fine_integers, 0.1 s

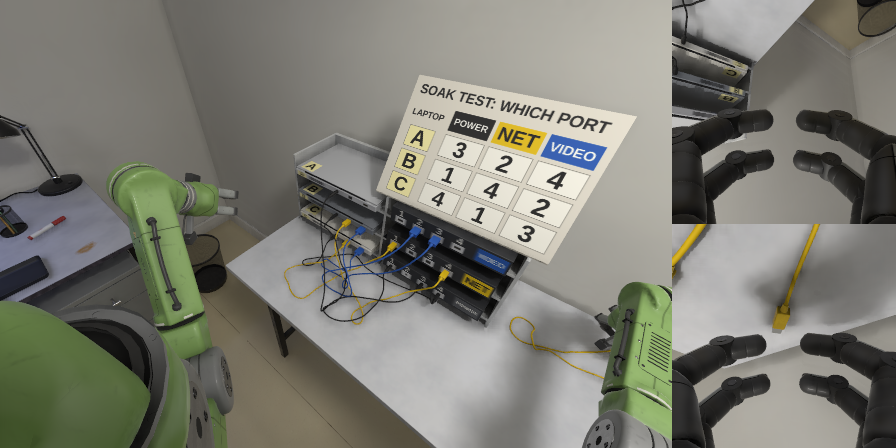R 712 -455 865, 38 -39 -84, 73 69 0, 24, tips 18 -20 131, 18 20 131, -18 20 131, -18 -20 131. L 498 522 1109, 71 25 -66, -34 94 0, 16, tips 19 16 131, 18 -16 131, -18 -16 131, -18 16 131. Base. Head 25 41. Camera 110 36 1535, 68 32 -66, 42 -91 0
71166,-45475,86478,10271,23843,-3000,2437,1841,-2028,13088,1842,2009,13096,-1842,2006,13073,-1842,-1964,13121,49764,52223,110924,-3953,22676,1739,1617,1884,1613,13081,1842,-1604,13077,-1842,-1554,13053,-1842,1580,13080,0,0,0,4345,7214

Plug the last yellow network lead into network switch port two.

71439,-45854,85929,10578,23189,-3451,2252,1841,-1928,13088,1842,1909,13096,-1842,1906,13073,-1842,-1974,13114,49758,52222,110930,-3952,22677,1739,1602,1882,1662,13078,1842,-1627,13077,-1842,-1533,13021,-1842,1502,13050,5,-3,-1,4325,7215
